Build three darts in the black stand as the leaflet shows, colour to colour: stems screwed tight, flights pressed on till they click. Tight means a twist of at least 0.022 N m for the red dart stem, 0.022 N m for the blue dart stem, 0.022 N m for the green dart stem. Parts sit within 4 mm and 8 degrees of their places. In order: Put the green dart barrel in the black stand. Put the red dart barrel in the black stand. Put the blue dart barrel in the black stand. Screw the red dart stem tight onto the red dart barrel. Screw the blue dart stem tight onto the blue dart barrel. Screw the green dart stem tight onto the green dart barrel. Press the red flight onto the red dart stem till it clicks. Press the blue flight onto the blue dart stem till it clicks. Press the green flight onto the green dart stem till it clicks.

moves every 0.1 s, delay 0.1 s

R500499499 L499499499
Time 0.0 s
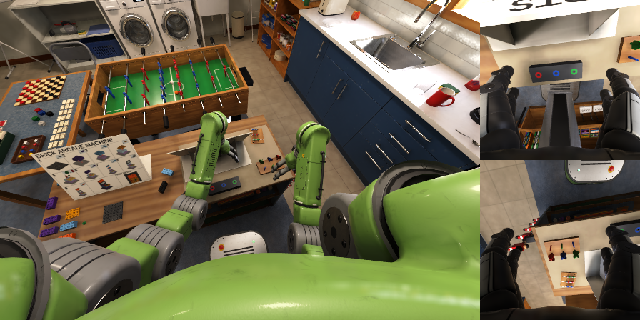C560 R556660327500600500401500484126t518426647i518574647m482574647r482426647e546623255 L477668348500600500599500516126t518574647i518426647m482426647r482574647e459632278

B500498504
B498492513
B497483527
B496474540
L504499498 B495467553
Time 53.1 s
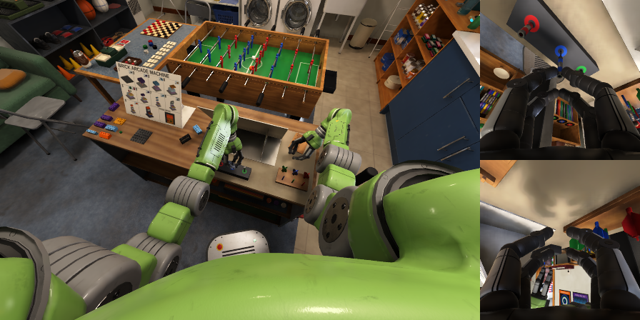C560 R569674358441576473541500409017t518483647i518517647m482517646r482483646e573606308 L492666341509596473591503540004t518509647i518490647m482493646r482505646e463610284

L499503499
L499505499
L499505499
L499504499
L499504498
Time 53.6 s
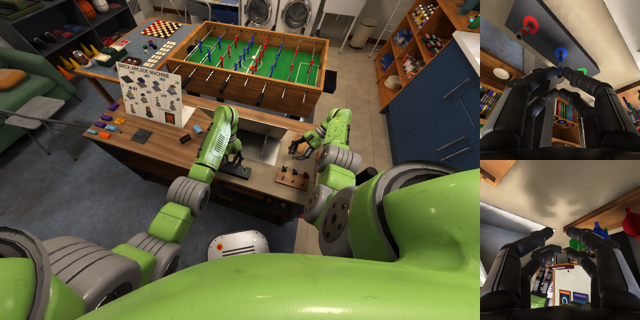C560 R569674358441576473541500409017t518483647i518517647m482517646r482483646e573606308 L492668341508596473591503540004t518509647i518490647m482493646r482505646e463611284

L499505498500499499500
L499505499
L499504499
L500505499
L500504499501500500500
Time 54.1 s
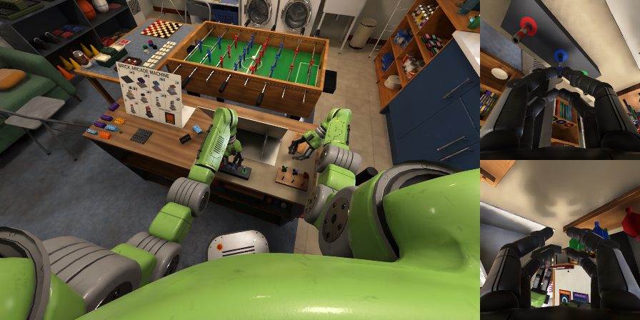C560 R569674358441576473541500409017t518483647i518517647m482517646r482483646e573606308 L492671341510596473591503541004t518509647i518490647m482493646r482505646e463613284

L499501499
Lt500494498i500509496m500506497r500494497
Lt500493498i500511496m500508497r500492497
Li500510496
R501498498502500496500 Lt500497499i500505499m500503499r500497499
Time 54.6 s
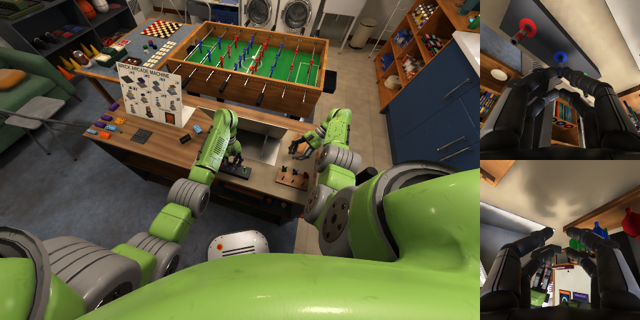C560 R569674358441576473541500409017t518483647i518517647m482517646r482483646e573606308 L492672342509596474591502541003t518509647i518490647m482493646r482505646e463613284

R504497496504500492500 L500499498t500501500i500499500m500499500r500501500
R503495493507500484500 L499498498i500499500
R500493489511500476500 L499496498t500502500i500498500m500498500r500502500
R491491485513500471500 L499493498t500502500i500498500m500498500r500502500
R480491483514500469500 L499487498t500504500i500496500m500496500r500504500
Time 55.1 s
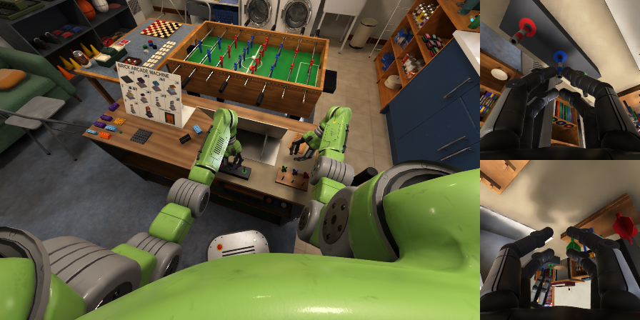C560 R571674356458589481541500409017t518483647i518517647m482517646r482483646e565611297 L492671341509596473591502541007t518510647i518488647m482491646r482506647e462613284

R471491481514500467500 L499484498500500499500t500507499i500494499m500492500r500511500
R462492478514500466500 L499479499
R454492476514501467500 L499477499500499499500
R454491475512501473500e487509468 L500479500501499499500t500501500i500499500e499486500
R459491477508501482500e494506481 L500485499501500499500e499487499
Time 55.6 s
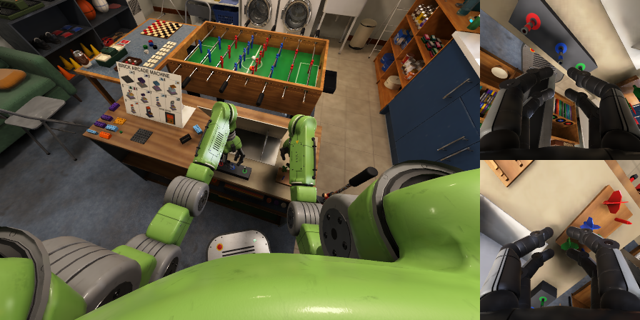C560 R558669347515599506540500408017t518483647i518517647m482517646r482483646e546622267 L492663342511596474591501542020t518518646i518482646m482483646r482517646e463609284

R470494482504501491500 L500491499
R481498487502501497500
R490499493 Lm500499500
R495499497
hold
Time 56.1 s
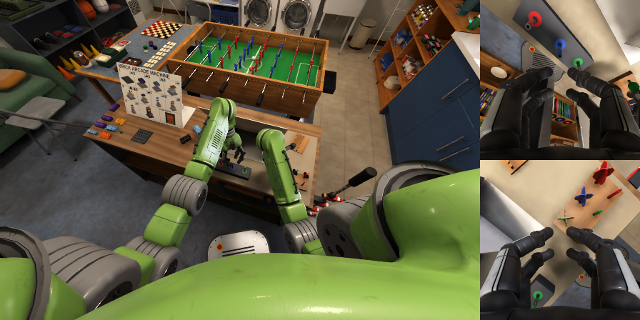C560 R545667340532594514539501408017t518483647i518517647m482517646r482483646e545624258 L492659342511596475591500542020t518518646i518482646m482483646r482518647e462606284

hold
hold
B500501498
B498505489
B495510475
B491517459
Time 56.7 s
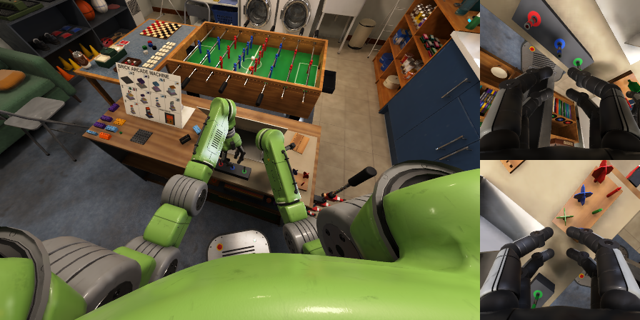C560 R544667340531594513539500408017t518483647i518517647m482517646r482483646e544624258 L492659341511596474591500542020t518518646i518482646m482482646r482518647e462606284

B489522446
B487527435
B486530429
B486532424
B486533423
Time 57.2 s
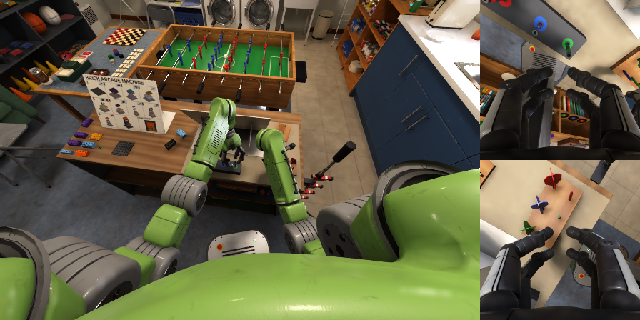C560 R544667340531594514539500408017t518483647i518517647m482517646r482483646e544624259 L492659342511596475591500542020t518518646i518482646m482482646r482518647e462606284

B486531426
B487528433
B489524442
B491519454
L500500500 B493513468
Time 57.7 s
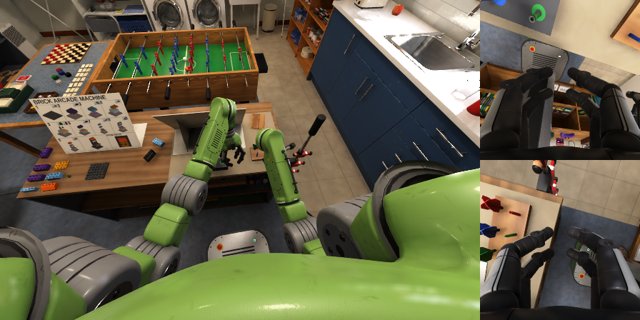C560 R544667340531594514539500408017t518483647i518517647m482517646r482483646e545624259 L492659342511596475591500542020t518518646i518482646m482482646r482518647e463606285

B497507484
hold
hold
hold
R500499498
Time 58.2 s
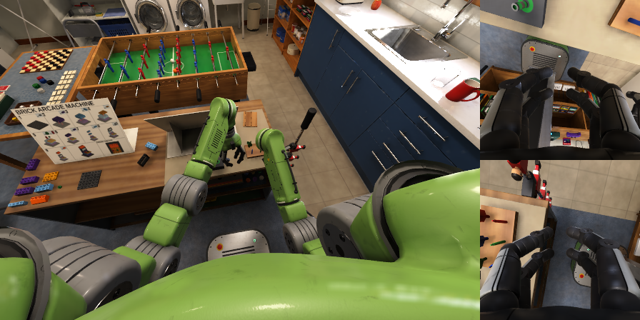C560 R544667340531594514539500408017t518483647i518517647m482517646r482483646e545624259 L492659342512596474591500542020t518518646i518482646m482482646r482518647e463606284

hold
hold
hold
hold
R500500503500495501500 L493502498505500502500
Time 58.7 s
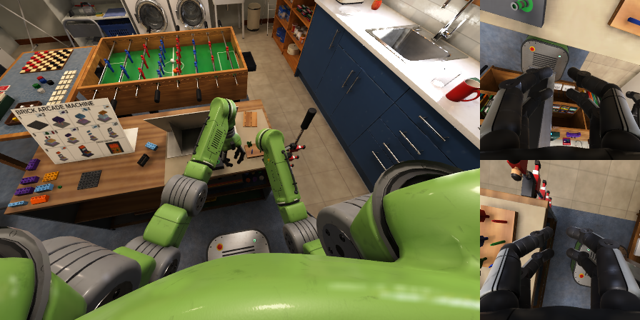C560 R544667340531594514539500408017t518483647i518517647m482517646r482483646e545624259 L492659342511596475591500542020t518518646i518482646m482482646r482518647e463606284

R500500507499489502500 L485505496512501506500
R499501514497480504500 L471510494523502510500
R498502520496472506500 L460513492533503514500
R498502525494465507500 L450517490539503517500
R498502529493461507500 L446518490542503518500
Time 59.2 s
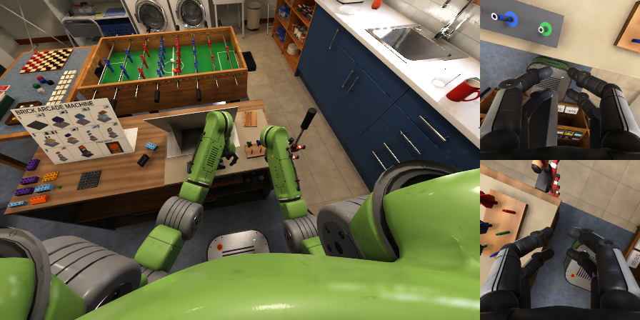C560 R544668345522596517561499421017t518483647i518517647m482517646r482483646e544624261 L481663341499600504592500539020t518518646i518482646m482482646r482518647e458616267

R498503531492460506500 L447519491543503518500
R498504531492461505500 L449519493543503517500
R498504531492461504500 L450518494542503516500
R499504530491461503500 L450518493541503515500
R499506526492466501500 L460516492534503512500
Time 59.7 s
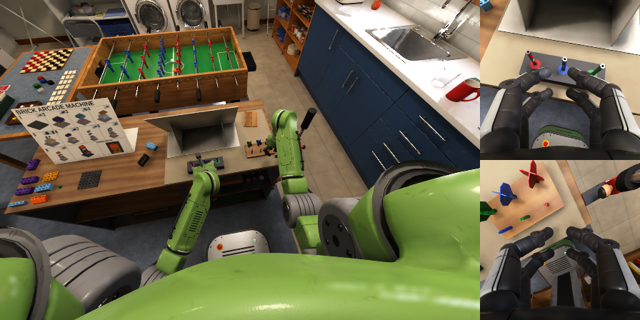C560 R542670361503599510597499478018t518483647i518517647m482517646r482483646e545619279 L454672340474568569594500535020t518518646i518482646m482482646r482518647e444632224

R498508520494474500500 L475513493524503508500
R499508512497483500500 L487507497514502505500
R500505506499492500500 L495504498507501503500
R500503501500497500500
R499501499
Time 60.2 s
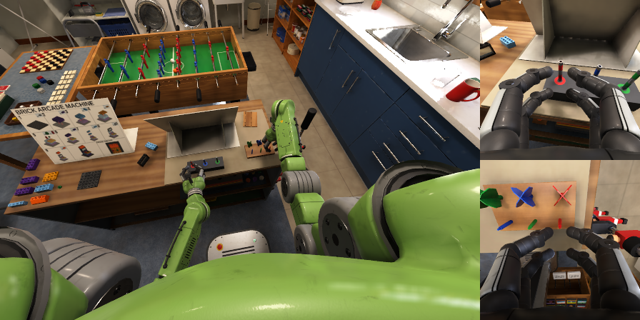C560 R542674370500600500598500518018t518483647i518517647m482517646r482483646e545614293 L441676338471535589595500531020t518518646i518482646m482482646r482518647e442634210

R500501499 L500500499500500500500
hold
hold
hold
hold
L500499499
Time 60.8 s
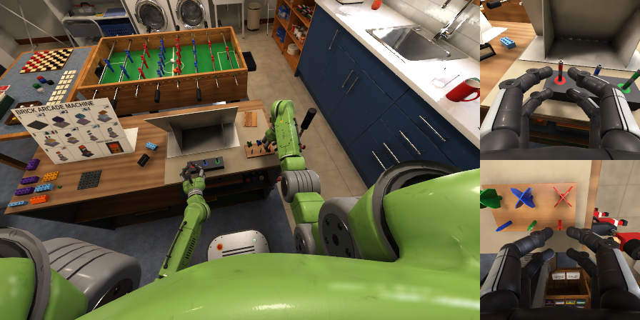C560 R542674370500600500598500519018t518483647i518517647m482517646r482483646e545615293 L441676338471534589595500531020t518518646i518482646m482482646r482518647e442634210

L500499500
hold
L501500500
hold
hold
R501500499e500505500 Le500505498
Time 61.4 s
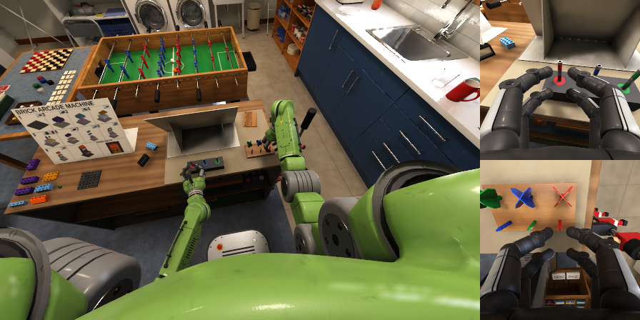C560 R542674370500600500598500519018t518483647i518517647m482517646r482483646e545615293 L441676338471534589595500531020t518518646i518482646m482482646r482518647e442634210

R501504499e500506500
R500510498
R500513499
R501516499
R501512499
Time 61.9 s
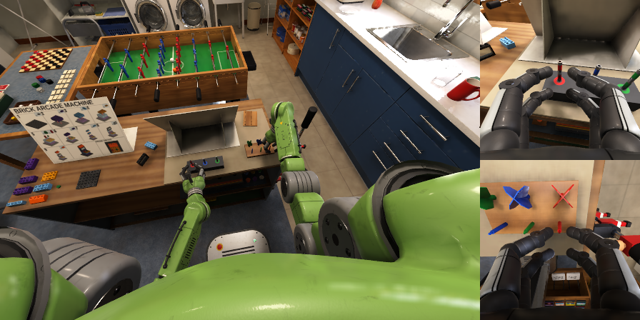C560 R542677370500600500598500519018t518483647i518517647m482517646r482483646e545615293 L441674338471534589595500531020t518518646i518482646m482482646r482518647e441634210

R500507499
R500502499
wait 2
Rt500503500i500497500m500498500r500502500
Rt500505500i500494500m500496500r500505500
Rt500505500m500496500
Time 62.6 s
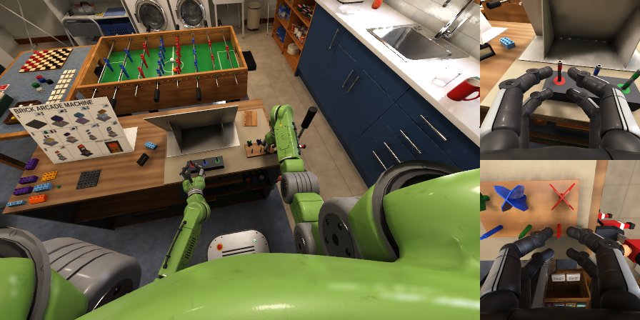C560 R542680370500600500598500519017t518484647i518517647m482517646r482483646e545617293 L441674338471534589595500531020t518518646i518482646m482482646r482518647e441634210

Rt500505500i500494500m500496500r500505500
Rt500505500i500494500m500496500r500505500
Rt500505500i500494500m500496500r500505500
Rt500500499i500499499m500496500r500505500
R500498499t500500499m500495500r500505500
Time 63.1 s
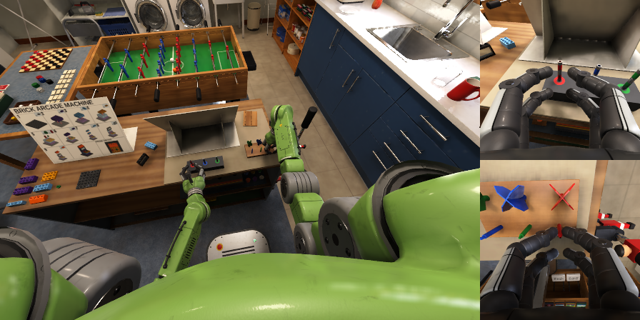C560 R542680370500600500598500519003t518491647i518510648m482511646r482490647e545617293 L441674338471534589595500531020t518518646i518482646m482482646r482518647e441634210

R500495499r500504500
R500488499m500495500
R500483499t500503499i500495498m500497498r500504498
R500482499t500505498i500491497m500493496r500508496
R500485499
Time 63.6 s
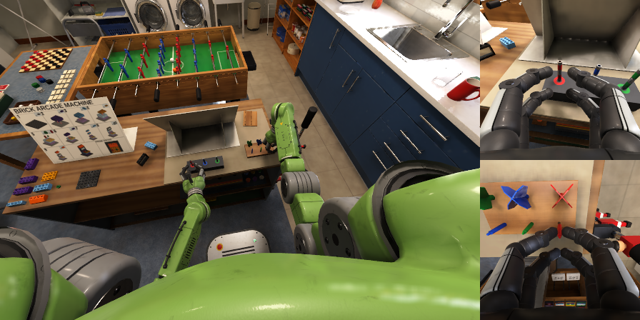C560 R542676370500600500598500519004t518490647i518510647m482507647r482494647e545615293 L441675338471534589595500531020t518518646i518482646m482482646r482518647e441634210

R500491500t500505498
hold
hold
R500499499
R499498499
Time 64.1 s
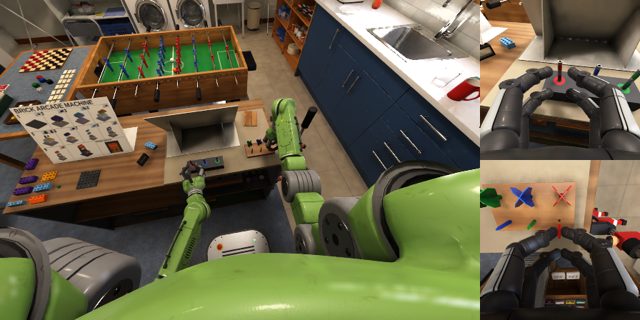C560 R542672370500600500598500519002t518490646i518509646m482507646r482495646e545614293 L441675338471534589595500531020t518518646i518482646m482482646r482518647e441634210

R495495499500499500500
R489491498500497500500
R478483498500493500500
R468477497500491500500
R460471497500489500500
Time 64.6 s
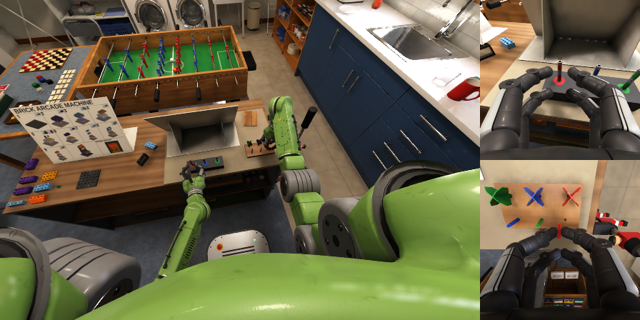C560 R537669370500600500597500524002t518490646i518509646m482507646r482495646e543612293 L441674338471534589595500531020t518518646i518482646m482482646r482518647e441634210

R456468497500487500500
R453467496500486500500
R452470495500486500500
R451478491500486500500 L500499499
R450487489500485501500
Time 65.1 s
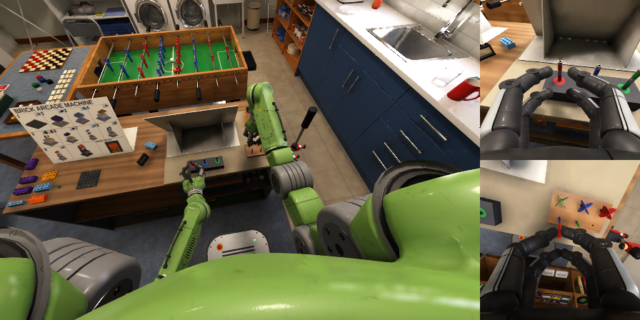C560 R515654369501600500589499545002t518490646i518509646m482507646r482495646e535605295 L441675338471534589595500531020t518518646i518482646m482482646r482518647e442634210

R449496485499484501500
R447502483499484500500
R446505481500484500500
R446505481501484501500
R447505481500484501500
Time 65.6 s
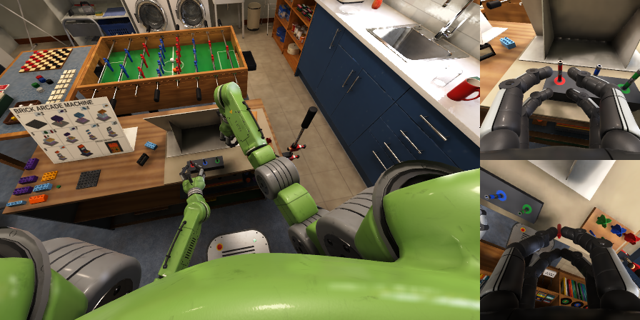C560 R488652362501600500573499568002t518490646i518509646m482507646r482495646e524602295 L441674338471534589595500531020t518518646i518482646m482482646r482518647e442634210

R447505481500484501500
R447505481500484501500
R447506482500484501500
R449506483500484501500
R453507484500485501500
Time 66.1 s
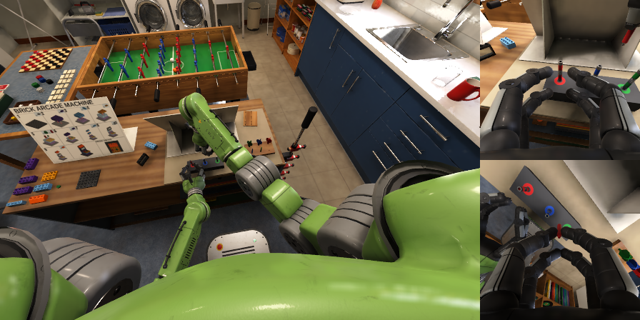C560 R460655352501600500551499586002t518490646i518509646m482507646r482495646e510601295 L441674338471534589595500531020t518518646i518482646m482482646r482518647e442634210

R463509486501489501500
R474510490501492501500
R487509495
R496506498
R501503499
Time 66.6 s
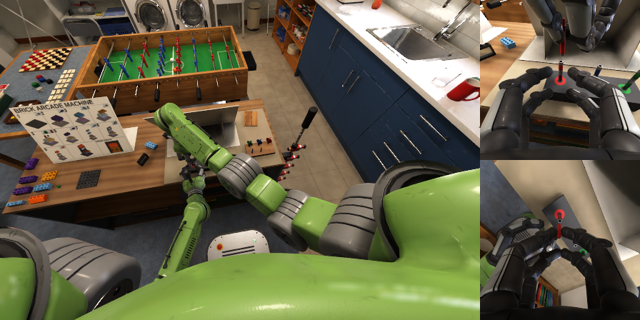C560 R443659347502600500535499594002t518490646i518509646m482507646r482495646e500599295 L442674338471534589595500531020t518518646i518482646m482482646r482518647e442634210

R501502499500499501500
hold
hold
hold
hold
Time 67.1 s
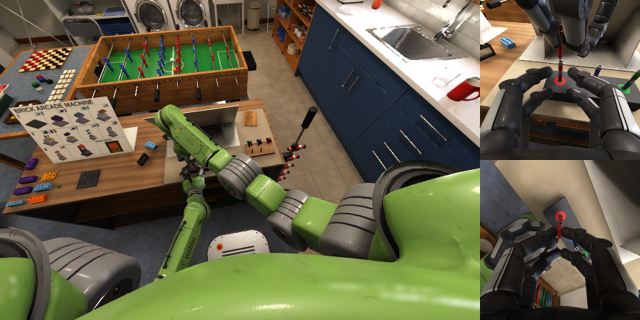C560 R443661346501600500534499594002t518490646i518509646m482507646r482495646e500599295 L442674338471534589595500531020t518518646i518482646m482482646r482518647e442634210

R502499500
R503499500
hold
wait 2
R501500500 L499501504
R501501500 L498503510
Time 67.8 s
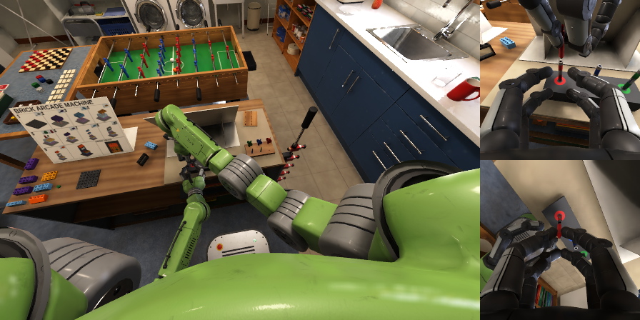C560 R443661347501600500534499594002t518490646i518509646m482507646r482495646e501600295 L442674338471534589595500531020t518518646i518482646m482482646r482518647e442634210

R501502501 L497504515
R501502501500500501500 L496505516
R501502500 L497504511
R501502499 L499502506
R501502498 L501500503
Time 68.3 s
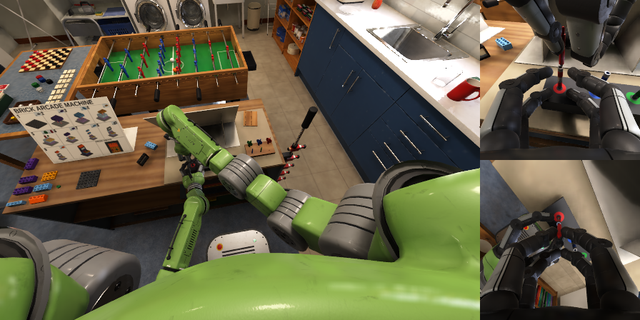C560 R443662347500600500534500594002t518490646i518509646m482507646r482495646e501600295 L439677345471534589595500531020t518518646i518482646m482482646r482518647e445636215

hold
R501501499
hold
Rt500506498i500494498 Lt500495500i500505500m500504500r500495500
hold
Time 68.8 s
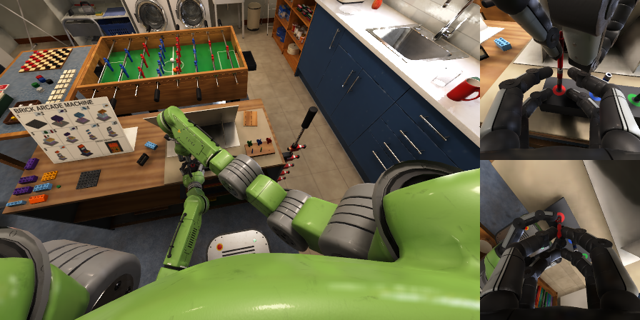C560 R443663347500600500534500594002t518490646i518509646m482507646r482495646e501601295 L439677346471534589595500531020t518518646i518482646m482482646r482518647e445636216

Lt500495500m500504500r500495500
Lt500495500i500505500m500504500r500495500
Lt500495500i500505500m500504500r500495500
Lt500495500i500505500m500504500r500495500
Lt500501500i500501500m500504500r500495500
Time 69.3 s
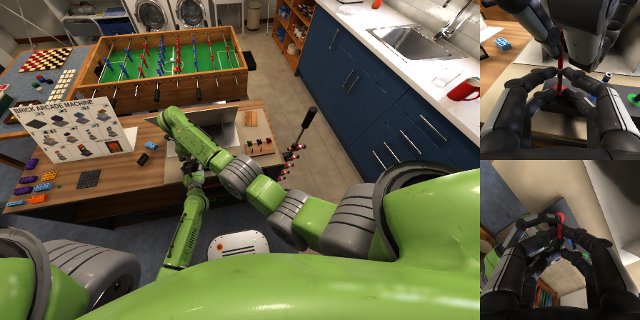C560 R443663347500600500534500594002t518491646i518509647m482507646r482495646e501601295 L439677346471534589595500531006t518511647i518488647m482487646r482511647e445636216

Lm500504501r500495500
Lt500501499i500500499m500504500r500496500
L500499500m500505500
Lt500497499i500505498m500504498r500496498
Lt500494498i500508497m500507496r500493496
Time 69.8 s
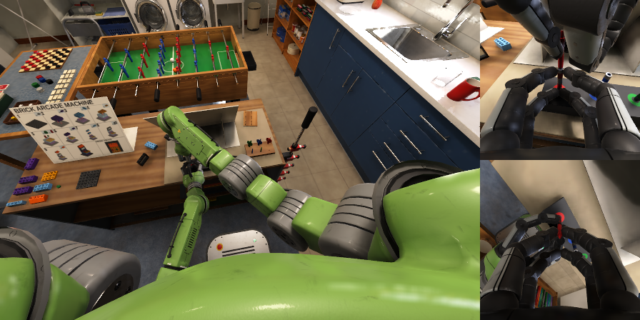C560 R443663347500600500534500594002t518491646i518509647m482507646r482495646e501601295 L439677346471534589595500531007t518512647i518489647m482492647r482506647e445636216

hold
Lm500506497
hold
L502499499
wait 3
R499500496500525500500t500507496i500489495m500490496r500510495
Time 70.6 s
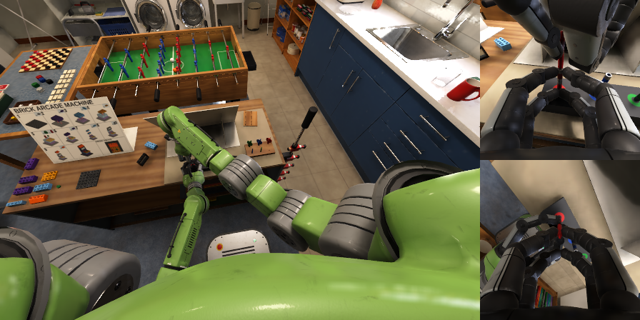C560 R443663347500600500534500594002t518491646i518509647m482507646r482495646e501601295 L439677346471534589595500531004t518510646i518490646m482493646r482505646e445636216

R497500493500550500500t500508496r500511495
R495500492500562500500i500488495m500489495
R493500494500563500500
R492499496500563500500
R491499498500563501500
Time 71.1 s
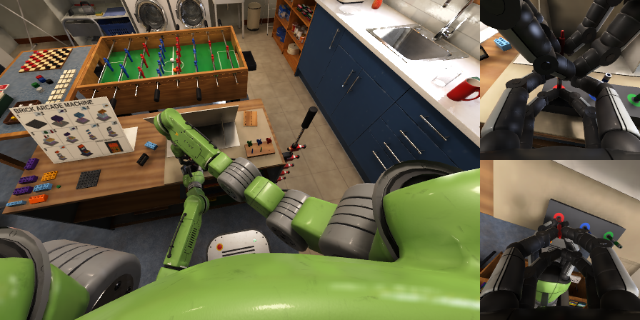C560 R441663345500600500590500543001t518491646i518509646m482507646r482495646e499604295 L439677346471534589595500531004t518510646i518490646m482493646r482505646e445636216

R492500500500564501500
R492500502500563500500
R493500504500563500500
R494499505500563500500
R496499507500563501500
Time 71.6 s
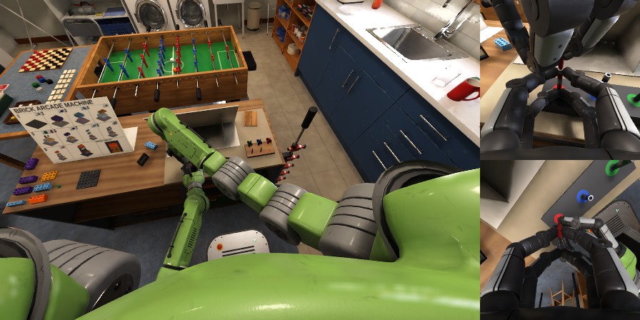C560 R436663345500600500578500438001t518491646i518509646m482507646r482495646e495604296 L440677346471534589595500531004t518510646i518490646m482493646r482505646e445636216

R498500508500563501500
R500500509500563501500
R502500508500563500500
R504500508500563500500
R505500508500564500500
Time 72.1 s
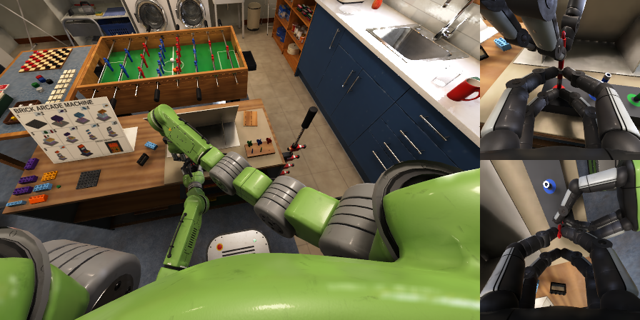C560 R434663350500600500478500402001t518491646i518509646m482507646r482495646e493603300 L440677346471534589595500531004t518510646i518490646m482493646r482505646e445636216

R507500506500563500500
R509500505500563500500
R510500502500563500500
R511500501501563500500
R511500499501563500500
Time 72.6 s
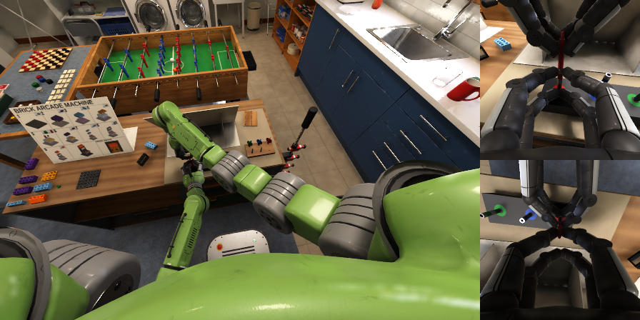C560 R438663353500600500403500478001t518491646i518509646m482507646r482495646e495605301 L440677346471534589595500531004t518510646i518490646m482493646r482505646e445636216

R510500497500563500500
R509500494500563500500
R508500493500559500500t500506498i500491497m500492497r500508497
R506500495500539500500t500502499i500497499m500497499r500503499
Rt500499500i500501500m500501500r500499500
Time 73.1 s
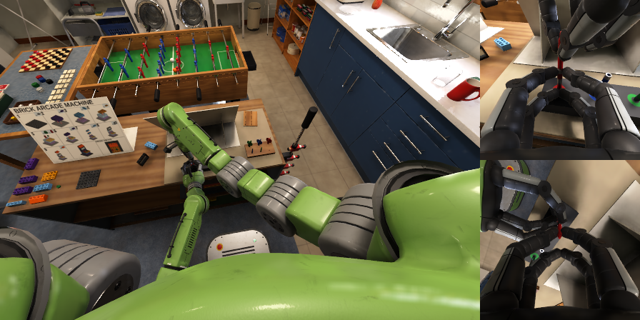C560 R442663351500600500436500577001t518491646i518509646m482507646r482495646e498611299 L440677346471534589595500531004t518510646i518490646m482493646r482505646e445636216

R501500499500496500500t500499500m500501500
R499500501500483500500t500498500i500502500m500502500r500498500
R496499503500465500500t500498500i500502500m500502500r500498500
R494499504500449500500t500496500i500504500m500504500r500496500
R493498504501440501500t500497500m500504500r500496500
